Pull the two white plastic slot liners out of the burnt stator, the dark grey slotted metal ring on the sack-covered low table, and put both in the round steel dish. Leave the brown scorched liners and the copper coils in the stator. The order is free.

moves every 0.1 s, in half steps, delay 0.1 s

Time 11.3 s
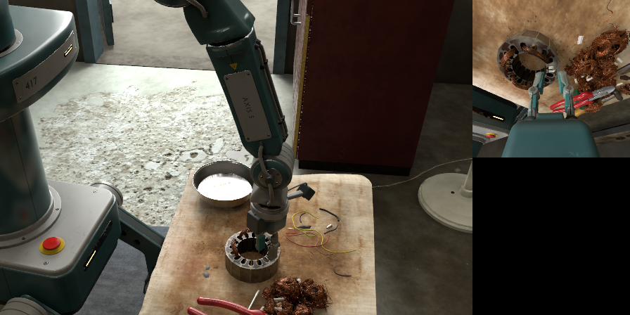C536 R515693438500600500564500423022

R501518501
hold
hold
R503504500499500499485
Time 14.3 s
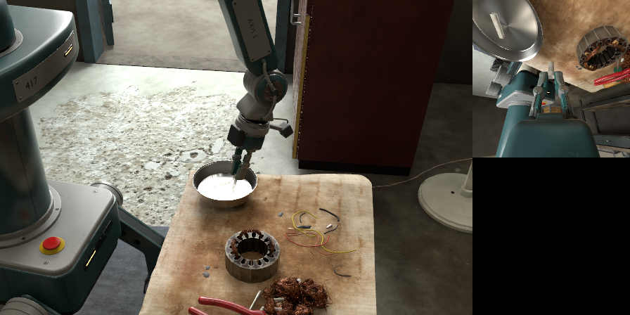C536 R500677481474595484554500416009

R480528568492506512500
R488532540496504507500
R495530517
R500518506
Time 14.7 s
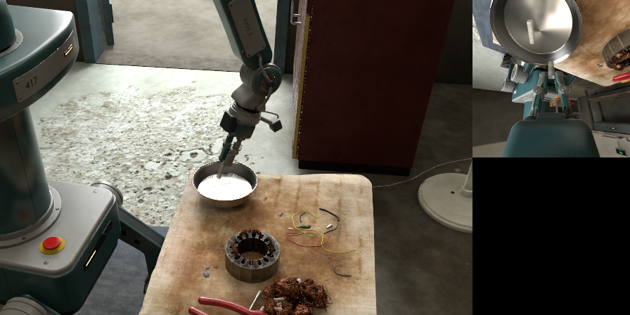C536 R494681496465591479550500413009

hold
hold
R503504500
R501508501
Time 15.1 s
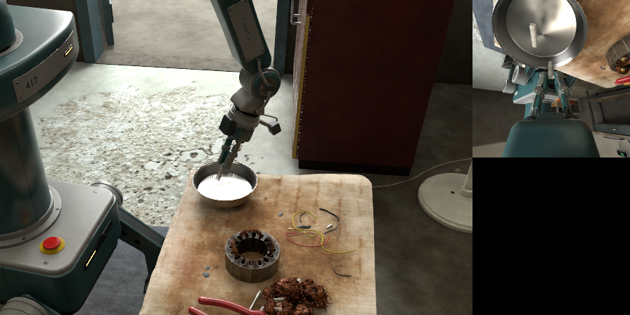C536 R494683496465591480550500413009

R501524501
R501540501
R500546500
R503540500
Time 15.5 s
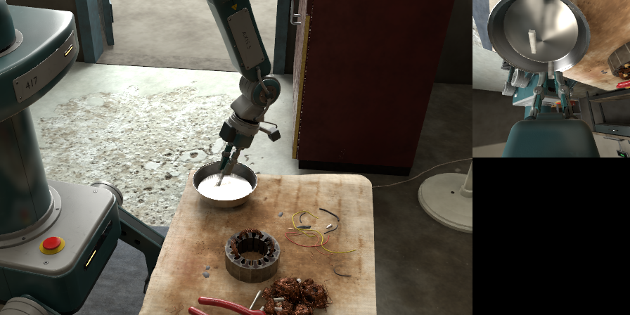C536 R494690496465591480550500413009

R503530500
R501522499500500500514
R500512500500500500512
hold
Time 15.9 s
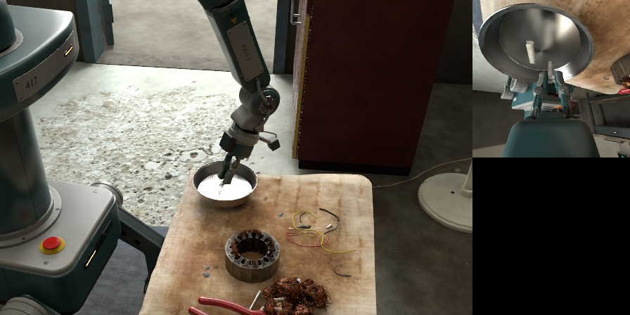C536 R494694496465591480550500413013

hold
hold
hold
R503480500504500493540
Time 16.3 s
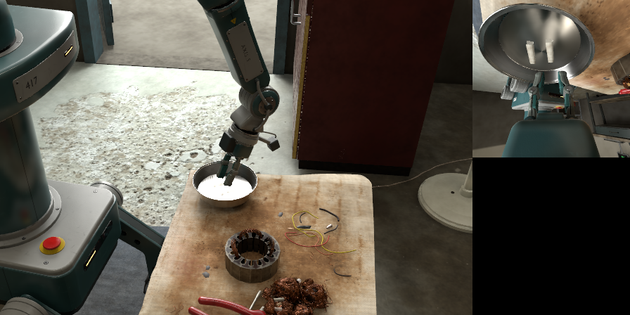C536 R494694496465591480550500413022

R501454499510500482540
R499438499513500477540
R499434499513500474536
R499434499514500472500
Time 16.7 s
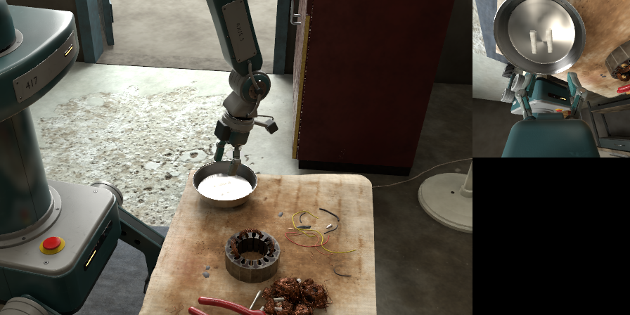C536 R494683496478597487550500413059

R497440497514500475500
R499454499510500482500
R500466500508500488500
R500484500504500493500
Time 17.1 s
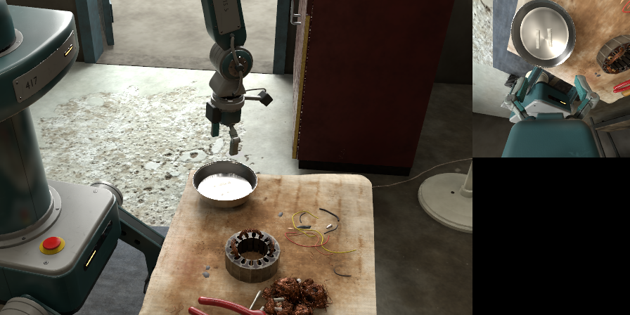C536 R493671495495600497550500413070

hold
hold
hold
hold
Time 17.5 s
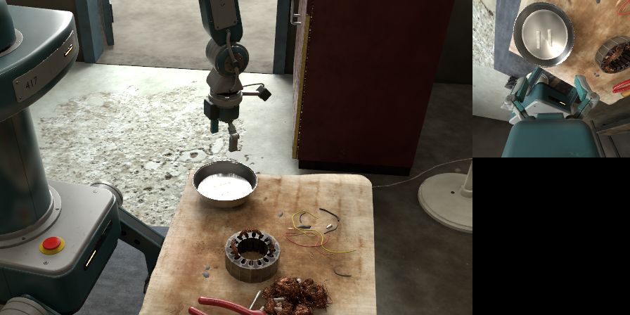C536 R493669495497600498550500413070

hold
hold
hold
hold
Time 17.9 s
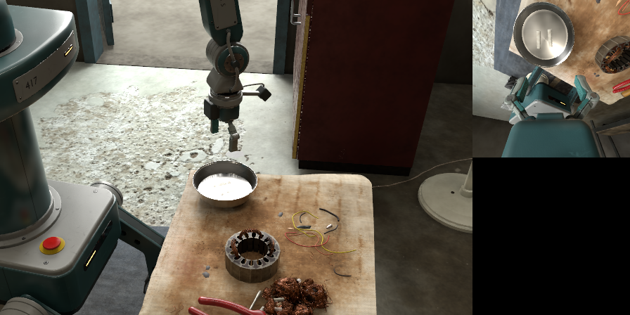C536 R493669495497600498550500413070

hold
